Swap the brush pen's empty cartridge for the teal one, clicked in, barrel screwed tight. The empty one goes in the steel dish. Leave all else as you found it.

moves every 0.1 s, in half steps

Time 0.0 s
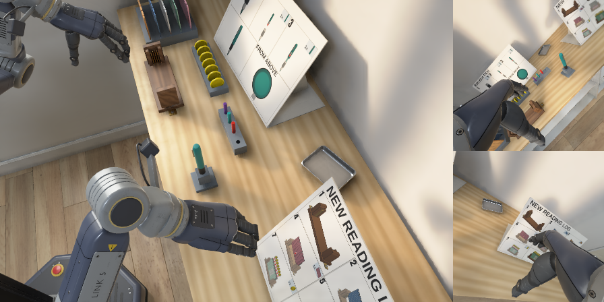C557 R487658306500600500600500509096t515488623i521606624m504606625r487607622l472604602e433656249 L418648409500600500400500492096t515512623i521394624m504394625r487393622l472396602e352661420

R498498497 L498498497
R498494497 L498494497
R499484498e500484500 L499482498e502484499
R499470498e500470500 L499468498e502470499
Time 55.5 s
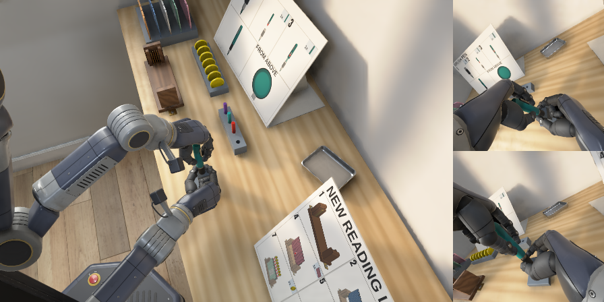C557 R473703366486534593599500515003t516534624i516558625m506545562r490543556l478542551e416670248 L472688365500600500422500438011t515467624i524442625m506440625r490457556l478458551e391663309

Ri506471486 Le474528559
Le477524559
Le480520557
L498500497e484516552
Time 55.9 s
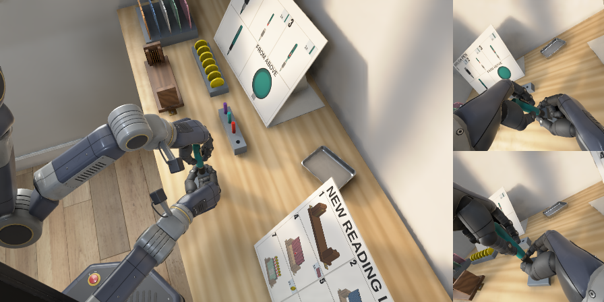C557 R472703366486534593599500515003t516534624i516559625m506545562r490543556l478542551e416670248 L472688366500600500422500438011t515467624i524442625m506440625r490457556l478458551e386668321

Rt504529488i506472486 Le487514547
Le491510542
L497492500e496508538
L499482498e503506538
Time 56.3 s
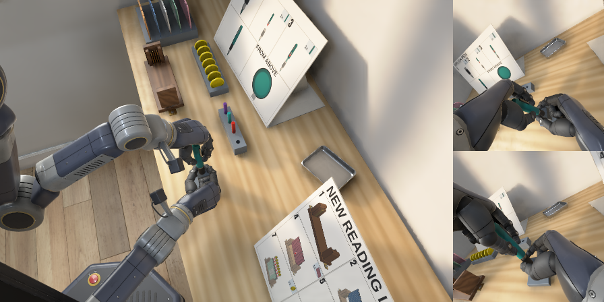C557 R473703366486534593599500515003t516534625i516558625m506545562r490543556l478542551e416670248 L472688365500600500422500438011t515466624i524442625m506440625r490457556l478458551e383670330

L498466497e512508546
L498448497
Rt504530487i506471486 L498438497
L499436498
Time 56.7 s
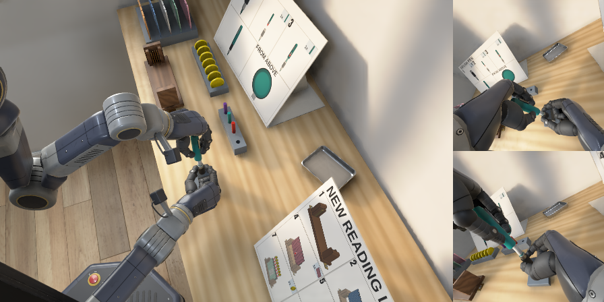C557 R473703366486534593599500515003t516534625i516558625m506545562r490543556l478542551e416670248 L472678365500600500422500437011t515466624i524442625m506440625r490457556l478458551e388672343

L495448506500498500500
L490470520500496500500
L484492539500490500500
Rt502527489i505474488 L477508559500484500500
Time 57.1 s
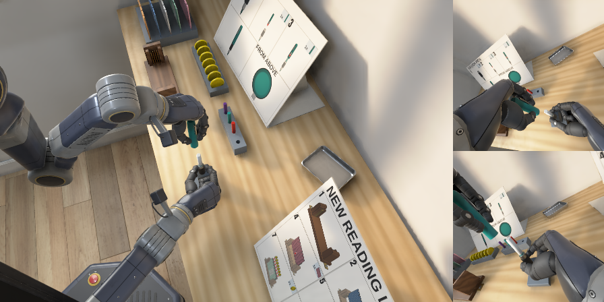C557 R473703366486534593599500515003t516534625i516558625m506545562r490543556l478542551e416670248 L470671370500600500425500434011t515466624i524442625m506440625r490457556l478458551e392672353

Rt503530487i506472486 L472526573501482502500
L473542577501482502500
L477560567500484500500
L483578547502488499500
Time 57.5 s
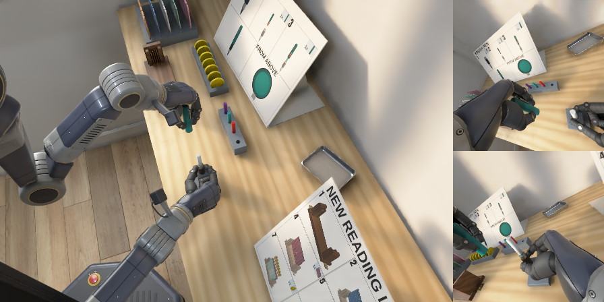C557 R473703366486534593599500515003t516534624i516558625m506545562r490543556l478542551e416670248 L465680387500600499434499425011t515466624i524442625m506440625r490457556l478458551e388672342

L489590526502492499500
L496596505e495488422
L500588497e496488438
L501572494e497490460
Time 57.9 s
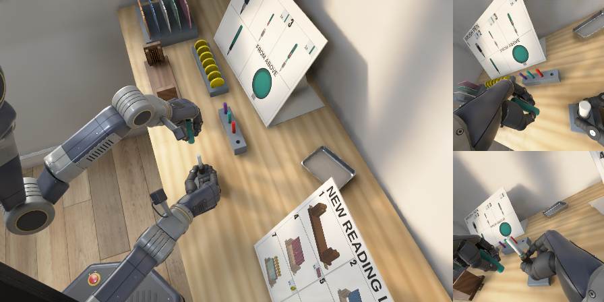C557 R473703366486534593599500515003t516534624i516558625m506545562r490543556l478542551e416670248 L464700390500600499437499423011t515466624i524442625m506440625r490457556l478458551e387670326

L499550496e498492477
L499530496
L499514496t500491497i499505498m500505498
hold
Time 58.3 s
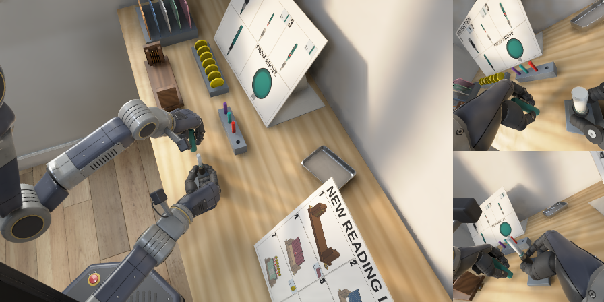C557 R473703366486534593599500515003t516534624i516558625m506545562r490543556l478542551e416670248 L464708390500600499437500423011t515466624i524442625m506440625r490457556l478458551e386669323

hold
L499498498
hold
L499500498504500499500
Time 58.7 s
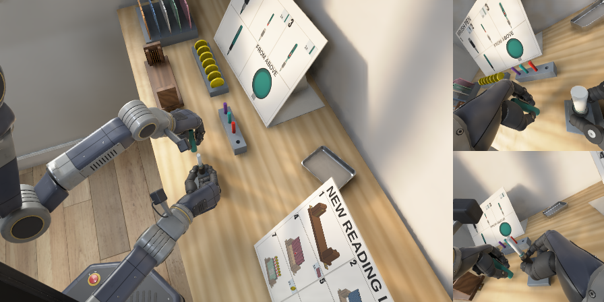C557 R473703366486534593599500515003t516534624i516558625m506545562r490543556l478542551e416670248 L464708390500600500437500423011t515467624i524443625m506440625r490457556l478458551e386669322

L498504497508500497500
L496508495508500497500t500495499i499502499m500502499
L498508497509500498500t501500500i500501500m500501500
L498504497t500502500i500499500m500499500
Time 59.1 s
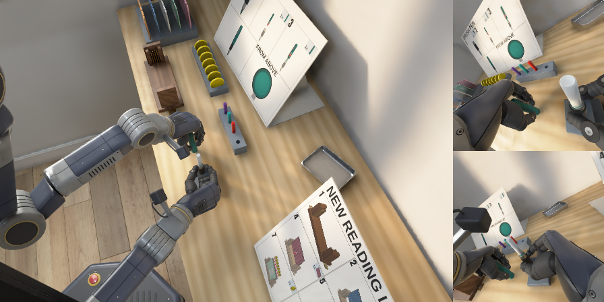C557 R473703366486534593599500515003t516534624i516558625m506545562r490543556l478542551e416670248 L464710390502600506437506423013t515468624i524442625m506439625r490457556l478458551e385667319

L498500497502498499500t500503500i500497500m500497500
L499498498502498499500t500503500i500496500m500496500
Lt500507500i500490500m500491500r500501502l500501501
Lt500509500i500487500m500489500r500504503l501503503
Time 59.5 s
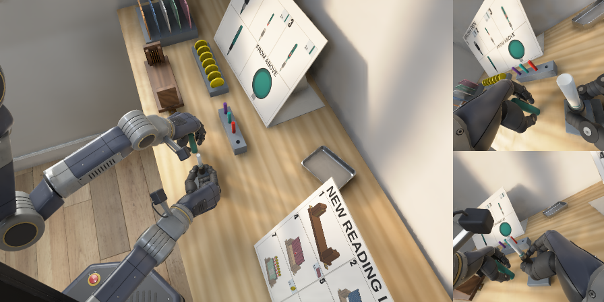C557 R473703366486534593599500515003t516534624i516558625m506545562r490543556l478542551e416670248 L464710390502600506437506422025t515473624i524434625m506432625r490458557l478459551e385667318

Lt500508500r500502506l501502505
Lr500501504
L499496498r500500503l500500502
L497482500r500500502l500500503
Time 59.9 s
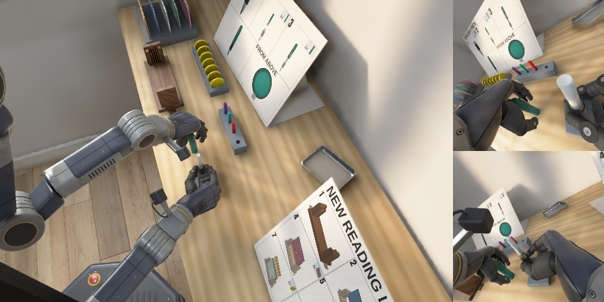C557 R473703366486534593599500515003t516534624i516558625m506545562r490543556l478542551e416670248 L464710390502600506437506422039t515480624i524427625m506426625r490460562l479461556e385667318

L497466500497500500500r500500502
L497446500494500502500r500500502l500500503
L498432501492500503500r500500502
L498434501493502500500r500500502
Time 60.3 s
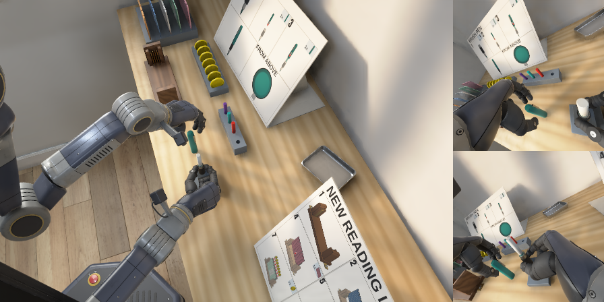C557 R473703366486534593599500515003t516534624i516558625m506545562r490543556l478542551e416670248 L464698390501600502437502422039t515480624i524426625m506426625r490460564l478461559e386669324

L496444498490502497500t500497501i500503501m500504500r500500502
Rt502530487i506471486 L498456491486504491500t500497500i500501500m500502499r500500501
L499468486482506486500t501493499i499503500m500504499r500500498l501500498
L499480481479506481500t500499500i500501500m500501500r500500501l501500500
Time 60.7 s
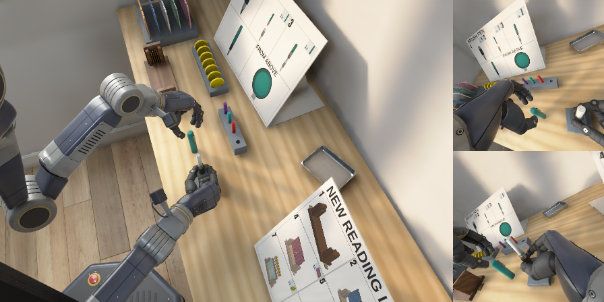C557 R473703366486534593599500515003t516534624i516558625m506545562r490543556l478542551e416670248 L464689388509599491434499425031t515475624i523429625m506429624r490460565l479461558e387670329

L498486477476508478500t500496500i500503500m500502500r500500499
L499488476477508475500t500501500i500501500m500499500r500500501
L502490476477508475500t500502500m500500501r500500501l500500501
L502492476475508476500e513494478
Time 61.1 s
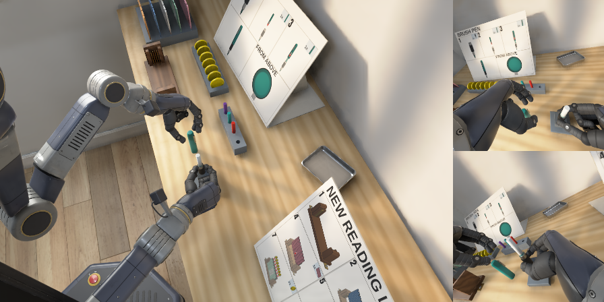C557 R472703366486534593599500515003t516534624i516559625m506545562r490543556l478542551e416670248 L465687382525592472429498429031t515476624i523430625m506429625r490460566l479461559e388669324

L501492474475508476500e516494478
Rt502529487i505472486 L501492474477506475500
L501490477477506475500
L501490477475508476500
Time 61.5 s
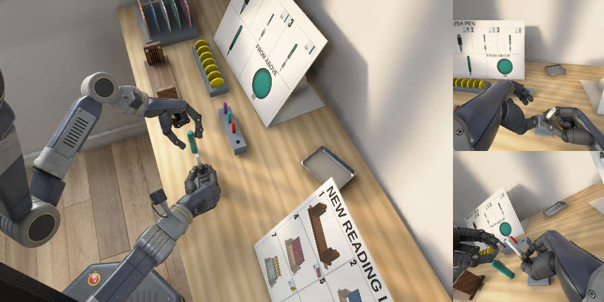C557 R472703366486534593599500515003t516534624i517559625m506545562r490543556l478542551e416670248 L466685377540579454425498433032t515477624i523430625m506430626r490460566l479461560e391668319

L501492477476508478500
Rt503530486i504471485 L501494477481506481500
L501494482485504483500e493500498
Rt503531486i505470485 L500496487490504490500
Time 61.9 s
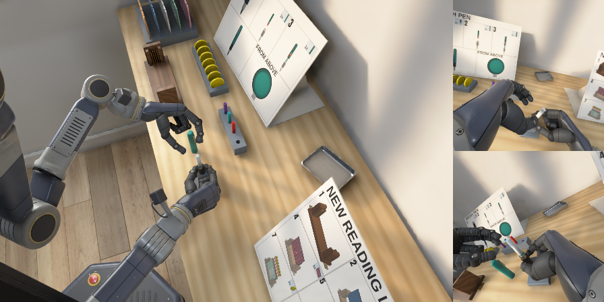C557 R472703366486534593599500515003t516534624i517558625m506545562r490543556l478542551e416670248 L467683372547566442422500437032t515477624i523430625m506430626r490460566l479461560e392667318

L500496493494502495500
Rt503532485i505470484
Rt503531486i506470485
hold
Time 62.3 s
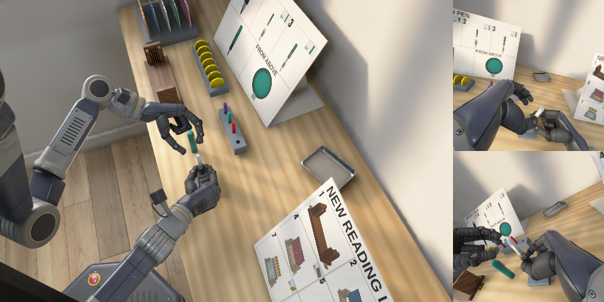C557 R472703366486534593599500515003t516534624i516558625m506545562r490543556l478542551e416670248 L467683372548564440422500437032t515477624i523430625m506430626r490460566l479461560e391668318

hold
hold
L505506486
L512514476
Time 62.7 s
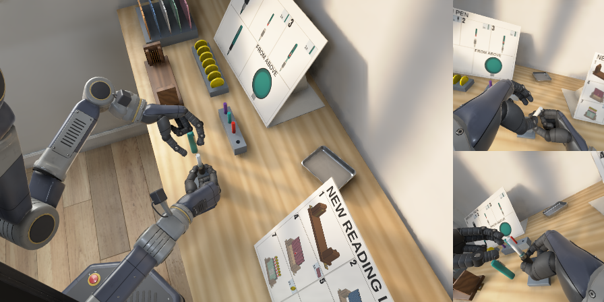C557 R472703366486534593599500515003t516534624i516558625m506545562r490543556l478542551e416670248 L468684370548564440422500437032t515477624i523430625m506430626r490460566l479461560e391667317

L516518471
L515518474
L511514482
L508510487
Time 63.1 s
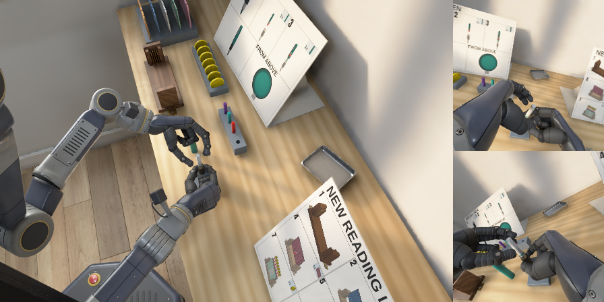C557 R472703366486534593599500515003t516534624i516558625m506545562r490543556l478542551e416670248 L472688366548564440422500437032t515477624i523430625m506430626r490460566l479461560e390666314

Rt503530487i505471486
hold
hold
Lt500496500i500504500m500506499
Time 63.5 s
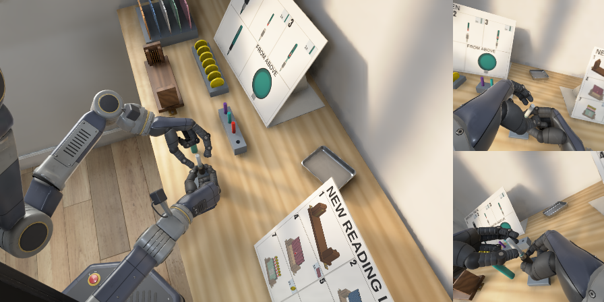C557 R472703366486534593599500515003t516534624i517559625m506545562r490543556l478542551e416670248 L472688366548564440422500437032t515477624i523430625m506430626r490460566l479461560e390665313

hold
Lt500496500i500504500m500506499
Lt500497500i500505500m500505500
Rt503529487i504472486 Lt500497500
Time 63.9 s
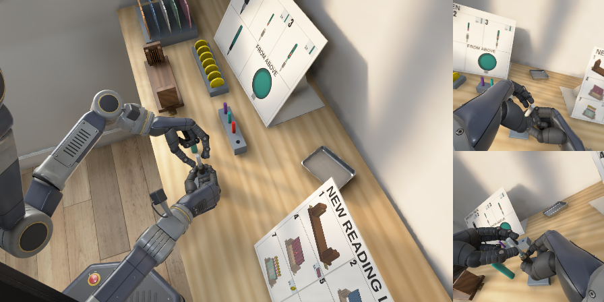C557 R472703366486534593599500515003t516534624i517559625m506545562r490543556l478542551e416670248 L472688366548564440422500437020t515472624i523436625m506438625r490460566l479461560e390665313

Lt500497500i500505500m500504500
Lt500496500i500505500m500505500
Lt500496500i500505500
Rt503530487i504471486 Lt500496500i500505500m500504500
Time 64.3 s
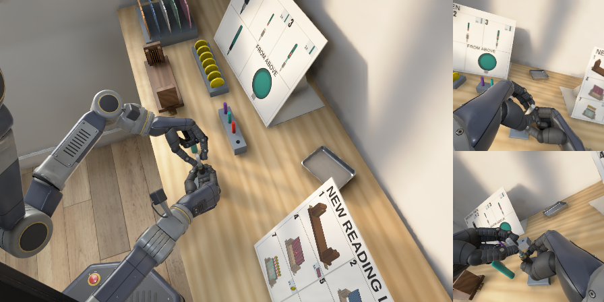C557 R472703366486535593599500515003t516534624i517558625m506545562r490543556l478542551e416670248 L472688366548564440422500437011t515468624i524442625m506443625r490460566l479461560e390665313

Lt500496500i500505500m500505500
Lt500496500i500505500m501500500
Lt499500500i500504500m500501500
Rt504529487i505472486 Lt500493498i499503499m500505498r500500499l500500499
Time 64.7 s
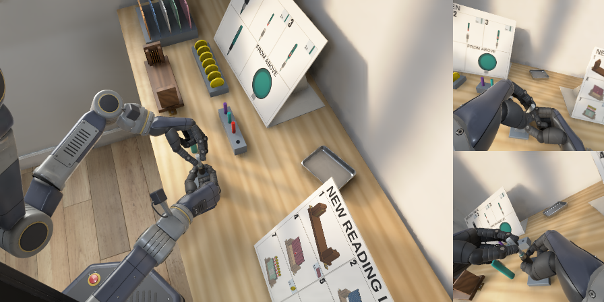C557 R472703366486534593599500515003t516534624i516558625m506545562r490543556l478542551e416670248 L472688366548564440422500437007t515467625i524447626m507443626r490460566l479461560e390665313

Lt501486495i498505497m499509496r500500497l500500497
Ri505473487 Lt502480492i498507496m499511494
Lt502481493r500500497l501500497
R499498496 Li499507497m499512494r500500497l501499497
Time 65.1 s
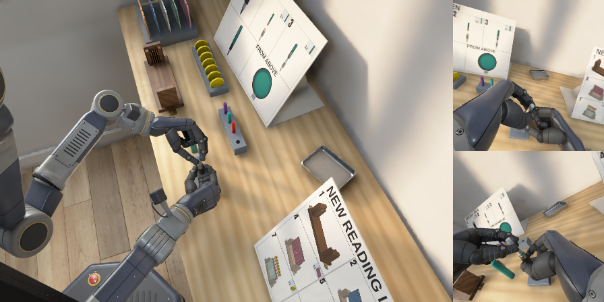C557 R472703366486534593599500515003t516534624i516558625m506545562r490543556l478542551e416670248 L472688366548565440422500437003t515464624i523448624m506444625r490460563l479461556e390665313

Lr500500497
Lr500500497l500500498
Lr500500497l500500498
hold
L498496497
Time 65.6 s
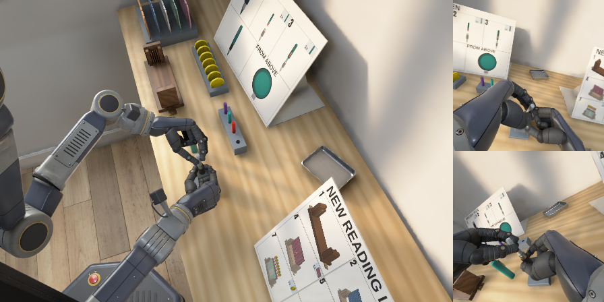C557 R472703366486534593599500515003t516534624i516558625m506545562r490543556l478542551e416670248 L472688366548565440422500437003t515464624i523448624m506444625r491460558l479460553e390665313

L498492497r499499498l500499498
L498488497
L499486496
L499482496r500498499l500499499
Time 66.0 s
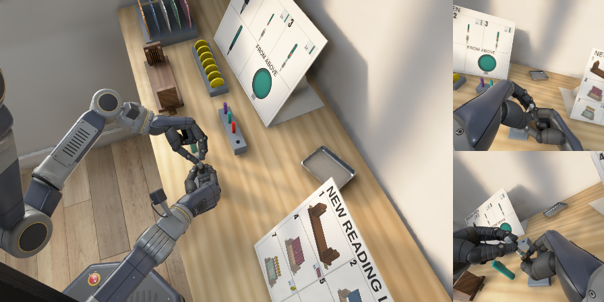C557 R473702366486534593599500515003t517534624i516558625m506545562r490543556l478542551e416670248 L472686365548564441422500437003t515464624i523449624m506444625r490459557l478459551e390665313

L498478497
L499478496t502488496i499503499m499510496
L499480496t500489496r500499499
L499486498m500507496
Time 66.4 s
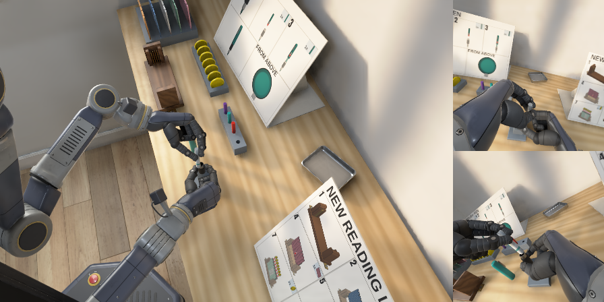C557 R473702366486534593599500515003t517534624i516558625m506545562r490543556l478542551e416670248 L472682365548565440422500437002t518463624i523448625m505446625r490457556l478458551e389666314

L499492498
Rt502530486i506472486
Lt497489497
hold
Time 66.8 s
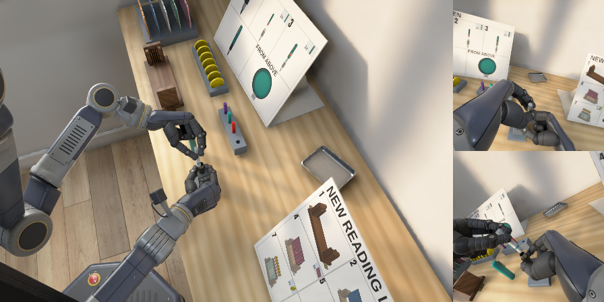C557 R473702366486534593599500515002t517534624i516558625m506545562r490543556l478542551e416670248 L472681365548565440422500437002t517463624i523448624m507446625r490457556l478458550e389666314

L499498498502502499500t497491497i500502499m499506497
L500494497504504499500t497492498m499505498
L503492498510508500500t496494498i500501500
L506492498518512501500
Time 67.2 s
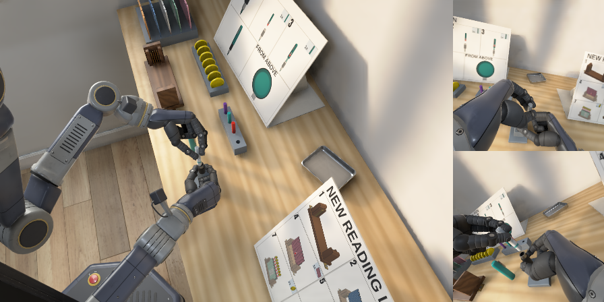C557 R473702366486534593599500515002t517534624i516558625m506545562r490543556l478542551e416670248 L473681365545568442419503441003t516463624i524447625m506445625r490457556l478458550e389667316

L510494497524516502500t496495498i500501500r500500501l500500501
L518498497528518501500m500505498
L525500497530520500500t497495498
L529502496531520502500i499500500
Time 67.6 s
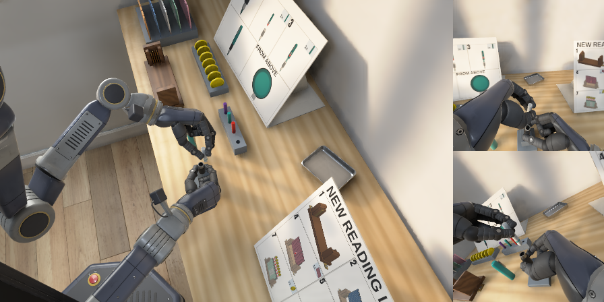C557 R473702366486534593599500515002t517534624i516558625m506545562r490543556l478542551e416670248 L477681365537580452412513455003t515464624i524448625m506445626r490457557l478458551e387669323

L533502498531520502500r500500501
L536504495531520502500l501501501
L540508497531518502500
L543510498530518500500
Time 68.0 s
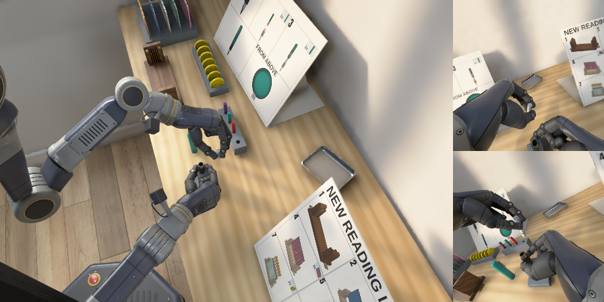C557 R473702366486534593599500515002t517534624i516558625m506545562r490543556l478542551e416670248 L486683366529590468406520473004t515464624i523447625m506445626r490457558l479459552e387671334

L549512499530520500500t498494498i500502499m500506497r500500499l500499500
L553514498531520502500t498493498l500499499
Rt501530486i506471485 L558516497531520502500
L562520496530520500500e529492583
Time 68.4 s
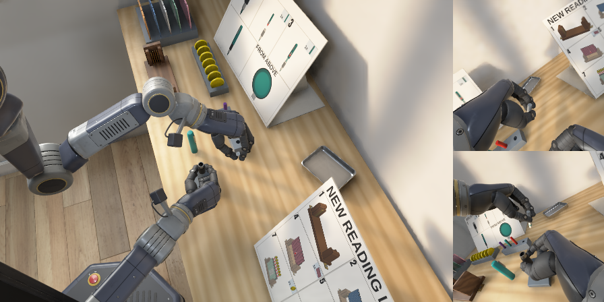C557 R473702366486534593599500515002t517534624i516558625m506545562r490543556l478542551e416670248 L498687366524596485403523494003t515464624i523448625m506445626r490458557l478458551e391672350

L568520497530520500500i500501500r499499499
L567522500531518502500
L569522496530518500500
Rt501532486i506470485 L569526496530520500500
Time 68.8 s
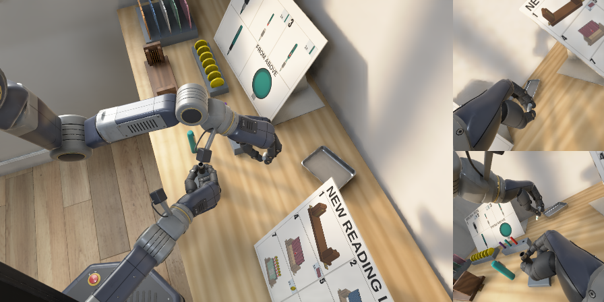C557 R473702366486534593599500515002t517534624i516558625m506545562r490543556l478542551e416670248 L514693367521598504403521513003t515464624i524448625m506445626r489457556l478458551e401668367

L572528497530520500500
L576528496530520500500
L576528496530520500500
Rt501530486i506471485 L575528497531520502500
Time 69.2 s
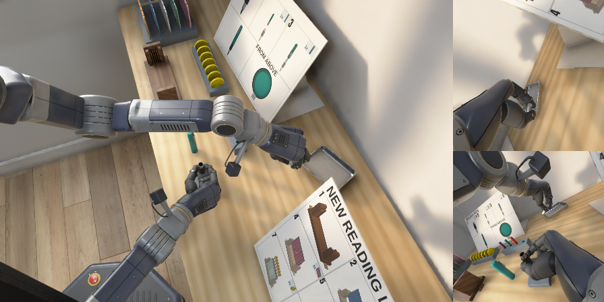C557 R473702366486534593599500515003t516534624i516558625m506545562r490543556l478542551e416670248 L531699367522595524406513533003t515464624i524448625m506445625r489457556l478458551e417661376

Rt501529487i506472486 L575528497531520502500
L575528497530520500500
L566528496527518500500
L553524498523514501500
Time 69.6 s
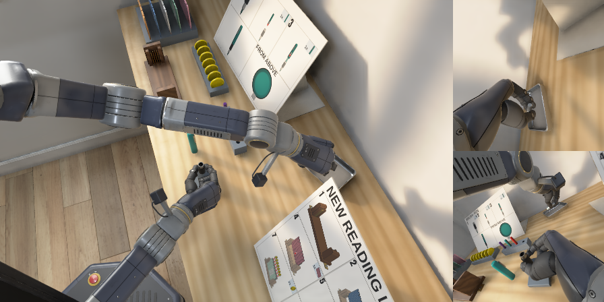C557 R473702366486534593599500515003t516534624i516558625m506545562r490543556l478542551e416670248 L547705368525588541412503548003t515464624i524448625m506445625r489457556l478458551e435651376

L536518498516512498500
L522510496509508498500
L510504497504504499500
Rt501530486i506472486
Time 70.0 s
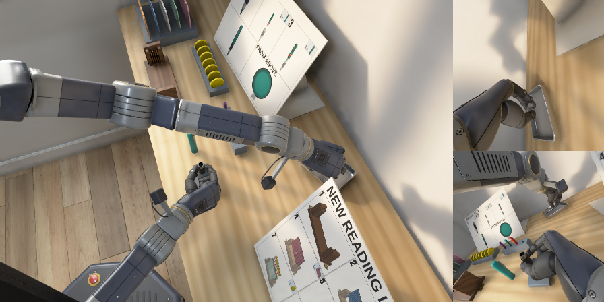C557 R473702366486534593599500515003t516534624i516558625m506545562r490543556l478542551e416670248 L552707368528585545415500552003t515464624i524448625m506445625r489457556l478458551e442647373

hold
hold
hold
L496512498
Rt501531486i506471485 L496522498
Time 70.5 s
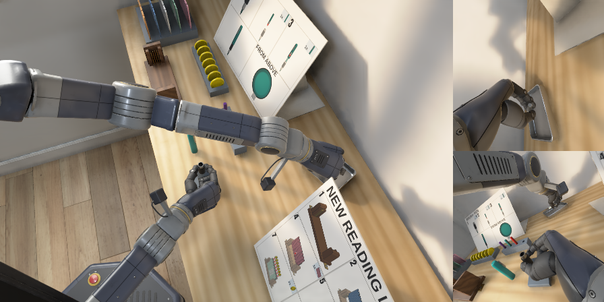C557 R473702366486534593599500515002t516534624i516558625m506545562r490543556l478542551e416670248 L552709368528585545415500552003t515464624i524448625m506445625r489457556l478458551e441647373

L496524498
L498520497t499495499i499500500m500505498
L498518497t500498499i499500500m500502499
L499514498t500501500i500499500m500499500
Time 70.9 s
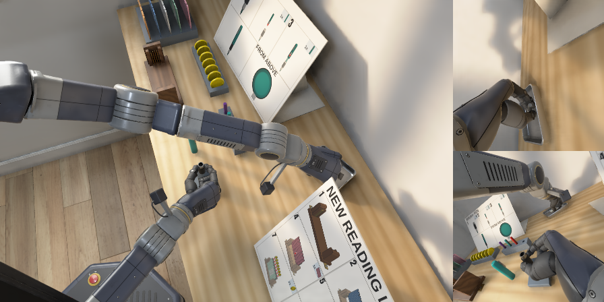C557 R473702366486534593599500515002t516534624i516558625m506545562r490543556l478542551e416670248 L552714368528585545415501552004t516465624i523448625m506445626r489457556l478458551e442647371

L499506498501498502500t500502500i501498500m500498500
L497504500501498502500t500503500i501495500m500496500
Lt500504500i501494501m500495500
Lt500504500i501488501m500494500r500502503l501502502
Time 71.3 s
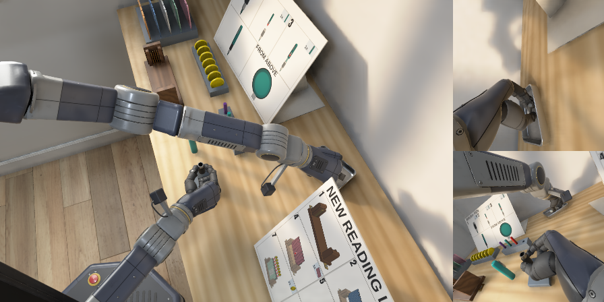C557 R473702366486534593599500515002t516534624i516558625m506545562r490543556l478542551e416670248 L552714368527585545414500552011t515469624i523447624m506440626r489457556l478458551e443647370

Lt500502500i501486502r500501503l500501503
Li501485502r500502506l501502506
Li501487502r500501504
L498498497r500500502l500500503
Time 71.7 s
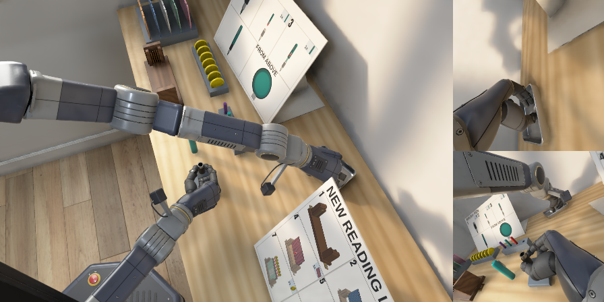C557 R473702366486534593599500515002t516534624i516558625m506545562r490543556l478542551e416670248 L552714368528585545414500552019t515470624i523435625m506437626r490459562l479461557e443647370

L498486497i501492502r500500502l500500502e500494510
L497474500500498500500t500503500i501492501m500497500l500500502
L498470501500496500500i500499500r500500502
L494476499497492500500i500504499r500500502
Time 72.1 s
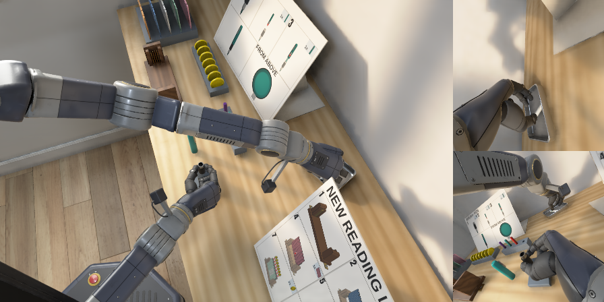C557 R473702366486534593599500515002t516534624i516558625m506545562r490543556l478542551e416670248 L552709368526585545413501550027t515472624i524428626m506434626r490459564l478461559e442646372

L491482502492484499500i500506499
L484484509489476498500i500505500
L476480515487470500500r500501501
L467476519486466498500
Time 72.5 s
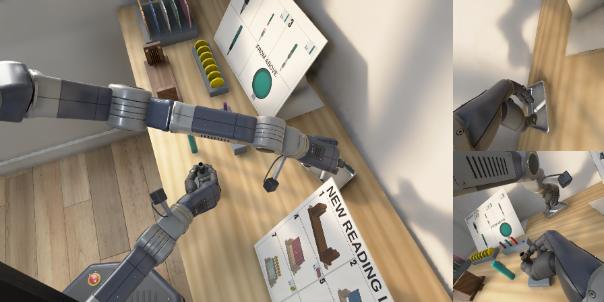C557 R473702366486534593599500515002t516534624i516558625m506545562r490543556l478542551e416670248 L547706371519589541405505532024t515473624i524434626m506434626r490460566l478461559e439649373

L458476524486466498500
L453474530484466499500
L446472535484466499500
L441472538484466499500
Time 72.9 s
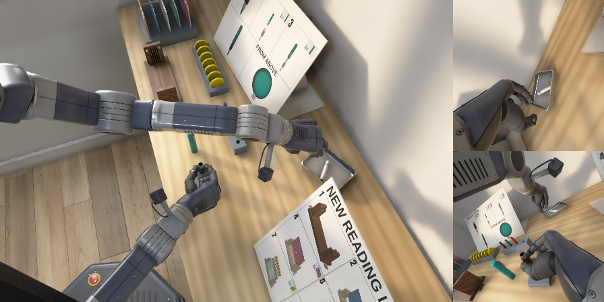C557 R473702366486534593599500515002t516534624i516558625m506545562r490543556l478542551e416670248 L536700378510594534401509505024t515473624i524434626m506434626r490460566l478461559e429655375

L439472538484466499500
L436470538484468499500
L431472541486468498500
L429474545484466499500e456518498
